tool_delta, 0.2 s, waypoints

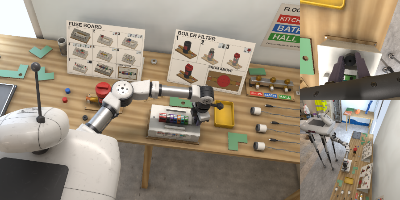R 297 1292 759, 0 100 0, 26 0 -97, 25. Base. Camera 2237, 4 83 56, 100 -5 0

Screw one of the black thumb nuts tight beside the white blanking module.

R499500503500499500515 B500500500
